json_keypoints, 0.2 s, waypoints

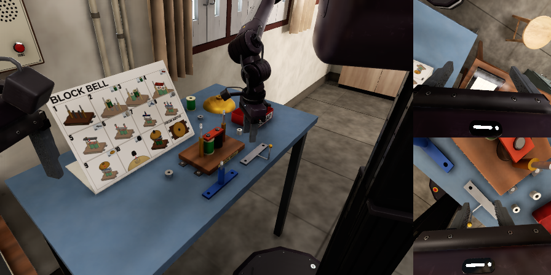R 260 -159 914, 0 0 -100, 49 -87 0, 47. L 450 441 1158, 0 0 -100, 0 100 0, 110. Base. Camera 180 572 1382, 25 -79 -56, -96 -29 0
{"right": {"points": [259.8, -159.0, 1034.4, 243.4, -129.4, 914.4, 276.3, -188.2, 914.3]}, "left": {"points": [449.9, 441.0, 1277.7, 449.6, 505.7, 1157.6, 449.7, 375.7, 1157.9]}, "base": [0.0, 0.0, 0.000]}

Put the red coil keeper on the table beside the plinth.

{"right": {"points": [288.5, -150.0, 1064.4, 287.2, -116.3, 944.4, 289.8, -183.7, 944.4]}, "left": {"points": [450.5, 441.0, 1277.7, 450.3, 505.9, 1157.6, 450.4, 375.9, 1157.7]}, "base": [0.0, 0.2, 0.000]}
